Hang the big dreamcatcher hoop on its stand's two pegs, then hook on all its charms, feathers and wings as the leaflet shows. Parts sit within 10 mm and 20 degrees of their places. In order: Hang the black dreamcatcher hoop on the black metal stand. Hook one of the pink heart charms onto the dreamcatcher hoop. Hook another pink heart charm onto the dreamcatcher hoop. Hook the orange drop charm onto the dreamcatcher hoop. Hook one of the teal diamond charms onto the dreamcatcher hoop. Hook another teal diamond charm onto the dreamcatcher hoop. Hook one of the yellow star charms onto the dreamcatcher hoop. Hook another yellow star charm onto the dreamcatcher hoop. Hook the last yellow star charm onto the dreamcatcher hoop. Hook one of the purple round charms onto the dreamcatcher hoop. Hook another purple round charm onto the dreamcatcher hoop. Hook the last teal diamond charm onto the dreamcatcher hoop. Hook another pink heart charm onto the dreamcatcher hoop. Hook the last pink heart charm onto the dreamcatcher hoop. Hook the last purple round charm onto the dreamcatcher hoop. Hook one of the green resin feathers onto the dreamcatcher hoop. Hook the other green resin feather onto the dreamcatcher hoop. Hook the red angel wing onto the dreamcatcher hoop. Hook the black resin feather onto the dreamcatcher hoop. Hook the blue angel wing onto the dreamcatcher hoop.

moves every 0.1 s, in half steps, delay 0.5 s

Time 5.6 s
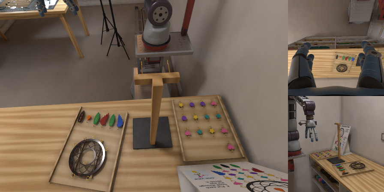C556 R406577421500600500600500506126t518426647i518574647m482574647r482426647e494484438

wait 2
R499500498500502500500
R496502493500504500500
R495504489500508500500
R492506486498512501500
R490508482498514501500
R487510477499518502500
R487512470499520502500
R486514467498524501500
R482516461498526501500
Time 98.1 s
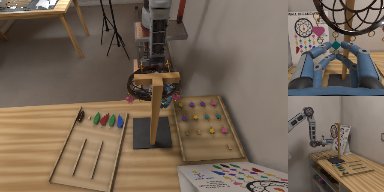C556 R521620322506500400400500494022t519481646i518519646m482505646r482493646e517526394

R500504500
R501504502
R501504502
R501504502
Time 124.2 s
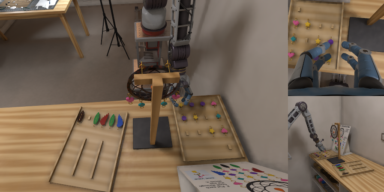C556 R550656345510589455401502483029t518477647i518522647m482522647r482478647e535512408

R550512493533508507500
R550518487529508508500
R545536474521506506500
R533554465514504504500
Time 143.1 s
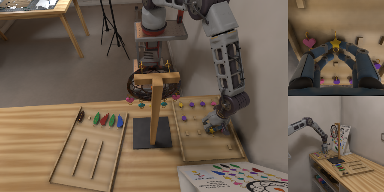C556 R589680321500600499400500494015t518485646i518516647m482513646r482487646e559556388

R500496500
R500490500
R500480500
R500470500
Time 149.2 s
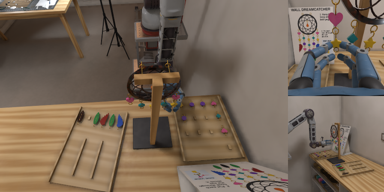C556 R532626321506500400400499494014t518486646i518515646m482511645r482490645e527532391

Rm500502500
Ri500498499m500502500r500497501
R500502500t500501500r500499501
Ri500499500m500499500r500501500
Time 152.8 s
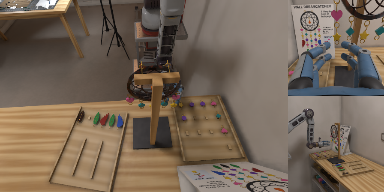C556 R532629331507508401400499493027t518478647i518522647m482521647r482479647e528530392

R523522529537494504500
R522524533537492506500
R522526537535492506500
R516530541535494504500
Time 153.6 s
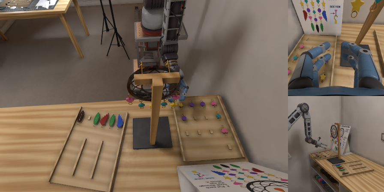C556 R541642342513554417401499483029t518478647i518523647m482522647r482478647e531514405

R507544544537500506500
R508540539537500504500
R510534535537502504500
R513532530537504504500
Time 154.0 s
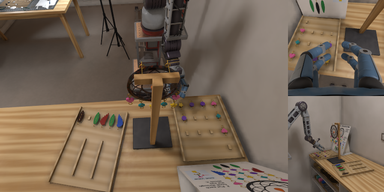C556 R544651353513573433402500480029t518478647i518523647m482522647r482478647e532511408

R516526525537506504500
R515520521537506504500
R515514516535508506500
R515510510533508507500
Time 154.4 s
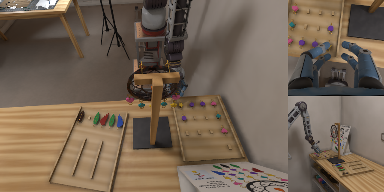C556 R545660362510588454402502481029t518478647i518523647m482522647r482478647e535512408

R521506500533510507500
R524506489531508507500
R526518469523508506500
R523532458511506503500
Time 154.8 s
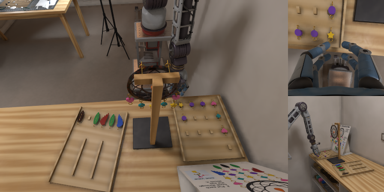C556 R548664367506597477401503486029t518478647i518523647m482522647r482478647e537513408

R513538465
R503534480
R498522492500500500500
R499510498
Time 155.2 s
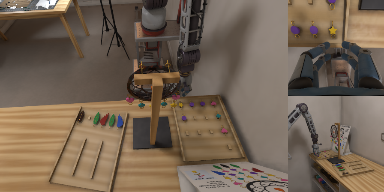C556 R553667365500600498400500493029t518478647i518523647m482522647r482478647e541518404

hold
hold
R500504500
R500508500
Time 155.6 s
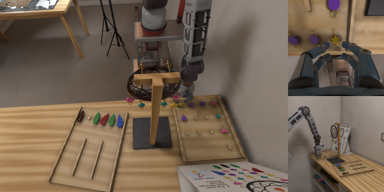C556 R554673361500600500400500494029t518478647i518523647m482522647r482478647e543525399

R500514500
R501518502
R501520502
R502518501
R502514499
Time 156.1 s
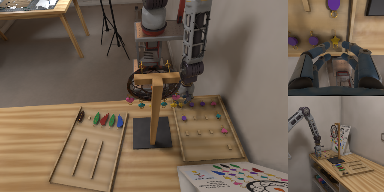C556 R554674361500600500400500494029t518478647i518523647m482522647r482478647e543525398

hold
R500506500
hold
R500504500
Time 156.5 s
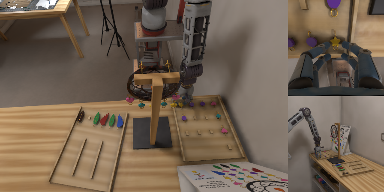C556 R554678361500600500400500494029t518478647i518523647m482522647r482478647e544528396

hold
hold
Rt500504500i500496500m500496500r500503500
Rt500506500i500494500m500495500r500505500
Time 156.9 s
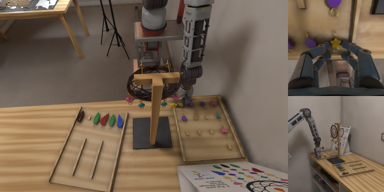C556 R555679361500600500400500494029t518478647i518523647m482522647r482478647e544529396

Rm500495500
Rt500505500i500494500m500495500r500505500
Rt500502499i500497499m500498499r500502499
Rt500505498i500492497m500493498r500507498
Rt500501500i500499500m500498500r500502500
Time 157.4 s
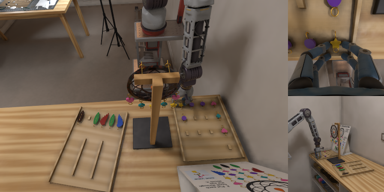C556 R555680361500600500400500494023t518481647i518520647m482520647r482480647e544530396

Rt500503499i500496499m500497499r500503499
Rt500504499i500495499m500497499r500503499
Ri500493498
Rt500504499m500497499
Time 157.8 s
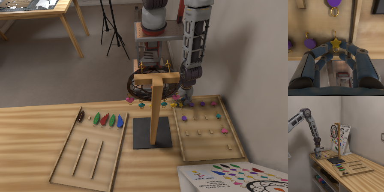C556 R555680361500600500400500494014t518485646i518515646m482515646r482484646e544530396

Rr500502500
Rt500505499
Rt500505498
Rt500504498i500495498r500499500
R500498500t500502499i500496499m500502501r500497501
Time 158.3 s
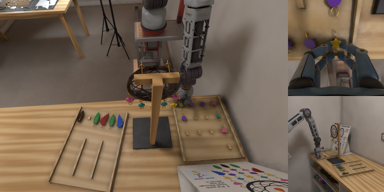C556 R555680361500600500400500494013t518486646i518514647m482511645r482489645e544530396

R498494501i500497499m500503501
R498486501i500496499m500502501
R501478502t500503499i500495498r500500499
R497462503498500499500m500499500r500501499
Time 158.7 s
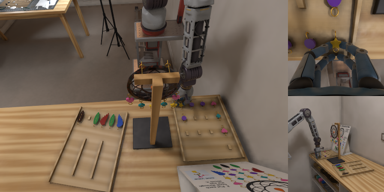C556 R555680361500600500400500494012t518486647i518515647m482510644r482490645e544530396

R490444507491498497500t500504499
R478442509482496495500i500494498m500498499r500502500
R467458510474496495500t500505498m500498499
R462474507469496495500
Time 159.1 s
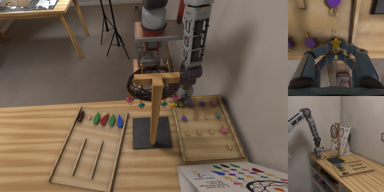C556 R554678361500600500400500494013t518485647i518515647m482512645r482488646e543527397

R462480505467496493500t500503498i500495498m500501500r500499500
R459480502467496495500t500502499i500496499m500502501
R455476497466498498500r500498501
R455472495464500498500t500504499i500494498m500499500r500501500
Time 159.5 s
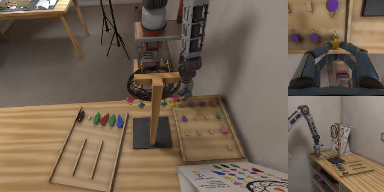C556 R551667362503600490400502492013t518486647i518514646m482511645r482489645e539517404

R458470492464500498500t500505499
R458466485465502500500i500493498m500497499r500502499
R456462478465504500500
R454458472465506500500t500504498i500495498m500501500r500499500
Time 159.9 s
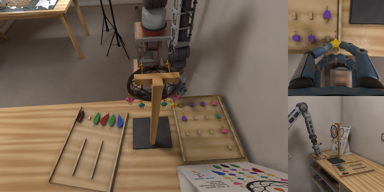C556 R543663362507594468401503489013t518485646i518514647m482511645r482489645e533512407

R454456466465506500500t500503499i500496499m500502501r500498501
R453456462465506500500t500502499i500497499m500503501r500497501
R447460463465504500500i500497499m500503501r500497501
R445466468465502500500
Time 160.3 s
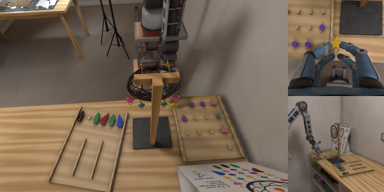C556 R534656359507583445401501489012t518486647i518514647m482510645r482490645e527510409

R443470477464500498500t500502500m500502501r500498501
R443474484463500496500t500503499m500501500r500500501
R442474488463500496500i500495499m500499500r500501500
R447474482463500496500i500496499
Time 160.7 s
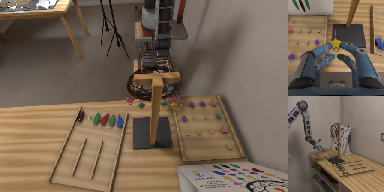C556 R525646351505567426400499493013t518486647i518515647m482511645r482488645e520510408

R449468469463500494500t500502499i500497499m500499500r500500499
R449466455463500496500m500501500r500499500
R446464445464500498500
R444470439466500498500t500501500i500498499
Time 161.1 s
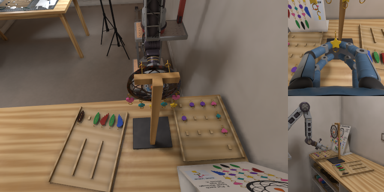C556 R513639346505546412400499493013t518486647i518515647m482513646r482486646e508516402

R445476435468500499500t500502499i500496499
R454482443475502499500t500503499i500495498m500499499r500501499
R467486458483502499500m500498500
R478490475t500504499i500495498r500502499
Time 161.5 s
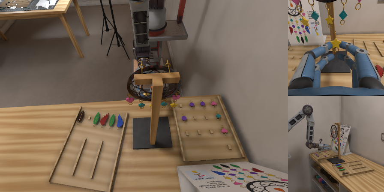C556 R502632339506522403400500494013t518486647i518515647m482512646r482487646e496524398

R491496484496500501500t500505498i500493497m500497499r500503499
Ri500493498m500497499
Ri500494498m500499499
R500498500t500504499i500495499r500500501
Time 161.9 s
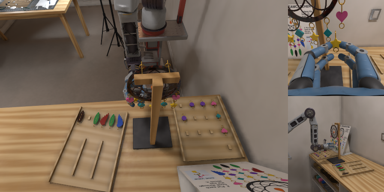C556 R492626326506502400400500494013t518486647i518515647m482513645r482487645e490531396

Rt500503499m500501500r500499501
R500500500i500495499m500502501
R499500498t500502499i500496498m500502501r500498500
R500498494m500502501
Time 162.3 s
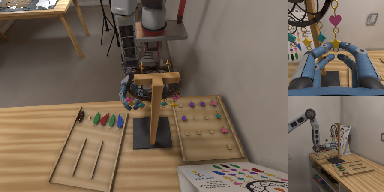C556 R490625323506500400400499494012t518486646i518514647m482510645r482490644e489531395

R498496488i500497499m500502501r500497501
R500498485r500499500
R500498485t500505498i500494498m500498499r500502499
R500498487m500497499r500503499
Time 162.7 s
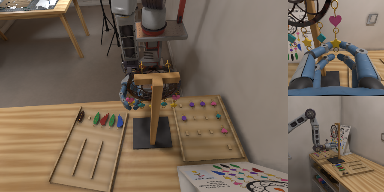C556 R490625323506500400400499494013t518486647i518515647m482511645r482489645e489531395

R499498490t500504499
R499500490t500505499i500493498m500498499r500502500
R501502489
R502502491t500504499i500494498
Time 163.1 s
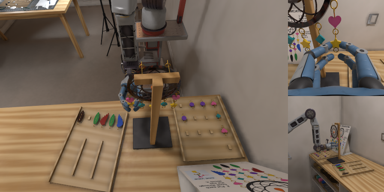C556 R490625321506500400400499494013t518486646i518515647m482513646r482487646e490531395

R501502496t500503499i500495498m500502501r500499500
Rt500502499i500496499m500503501r500497501
R500504500
R501506502t500502499i500497499m500503501r500497501
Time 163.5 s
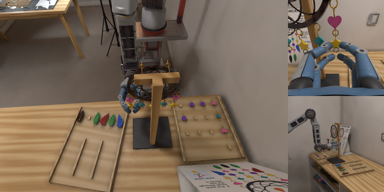C556 R490624319506500400400499494012t518486647i518515647m482510645r482490645e490531395

R501506502
R501504502t500501500
R501504502i500498499r500499500
hold
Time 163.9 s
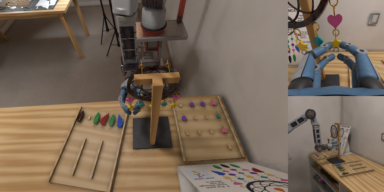C556 R490625318506500400400499494013t518486647i518515647m482511645r482489645e490532395

Rt500502499m500501500r500499500
hold
hold
R499500498t500503499i500496499m500499500r500501500
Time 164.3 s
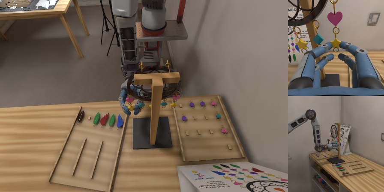C556 R490626318506500400400499494013t518485647i518515647m482513646r482487646e490533394

Rm500498500r500502500
R498502499t500501500i500499500m500499500r500501500
Rt500499500i500501500m500501500r500499500
Rm500502500r500498500
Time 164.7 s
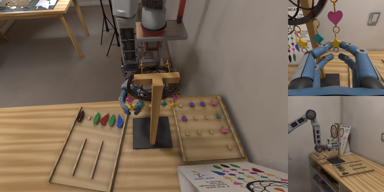C556 R490626318506500400400499494014t518485647i518515647m482514646r482486646e490533394

Rt500498500i500501500m500503500r500497500
Ri500502500r500497500
Rt500497500i500504500m500504500r500496500
Rt500495500i500505500m500505501r500495501
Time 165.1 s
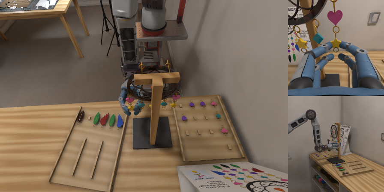C556 R490626318506500400400499494014t518485647i518515647m482513646r482487646e490533394

hold
hold
Rm500502500
R501500504r500499500
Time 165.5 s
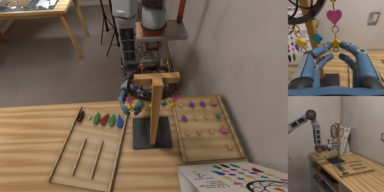C556 R490626318506500400400499494017t518483647i518517647m482515646r482484646e490533394

R500500506
R500500513
R499500517
R499500523
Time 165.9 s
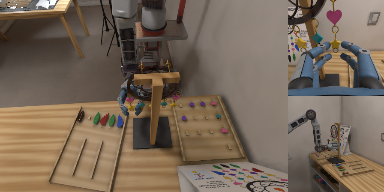C556 R490626318506500400400499494026t518479647i518521647m482520647r482480647e490533394

R498500528
R498500530
R498500528
R499500517
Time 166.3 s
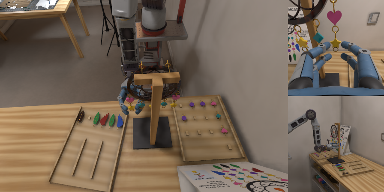C556 R490626320506500400400499494026t518479647i518521647m482521647r482479647e489533394

hold
hold
hold
R507504504506500498500m500501500r500499500
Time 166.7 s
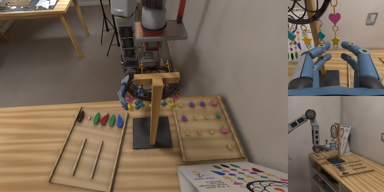C556 R489626326506500400400499494027t518479647i518521647m482521647r482479647e488532395

R520510511512500498500t500499500i500501500
R535518519521500500500t500498500m500502500r500498500
R544526522530500502500t500499500m500501500r500499500
R549530517534500502500t500498500i500502500m500502500r500498500
R552532505535502504500
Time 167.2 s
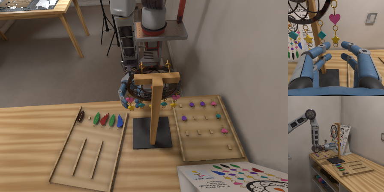C556 R490627327506501400400500494027t518479647i518521647m482521647r482479647e488532396

R552530499537502506500
R553526497537504504500
R554524501536504502500
R559526508538504501500
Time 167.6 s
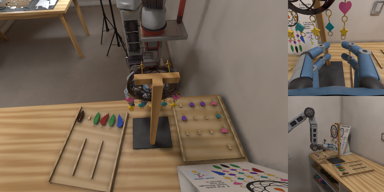C556 R498632331506519402400500494029t518477647i518522647m482523647r482478647e495525398

R559528516538502501500
R561532522537500499500
R558538527537498499500
R553540532535496500500
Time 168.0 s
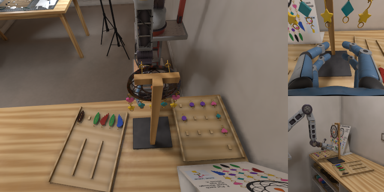C556 R509639331503543410400499496032t518476647i518524647m482524647r482476647e508518401

R549542531535494500500
R547542532535492500500
R545538526538494501500
R544536520538494501500
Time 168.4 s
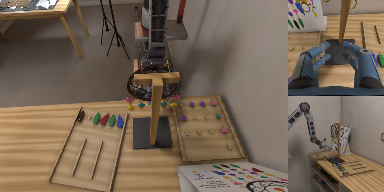C556 R521646336503565424400500496032t518476647i518524647m482524647r482476647e519513405

R544532514537496499500
R543530512535498500500
R544522508536500502500
R543516506534500502500
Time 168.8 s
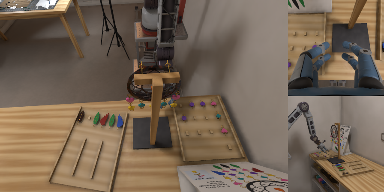C556 R531655343505582443400501492032t518476647i518524647m482524647r482476647e525513405

R544510501534500502500
R546508499533502505500
R547506488533502505500
R544510481529502506500
